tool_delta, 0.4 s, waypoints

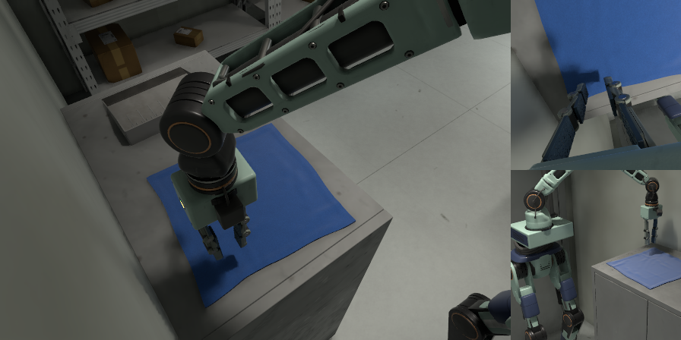R -68 526 276, 0 100 1, 87 0 49, 32. Camera 1508, -3 78 63, 100 4 0

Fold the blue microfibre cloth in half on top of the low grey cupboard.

R475449505501500500500
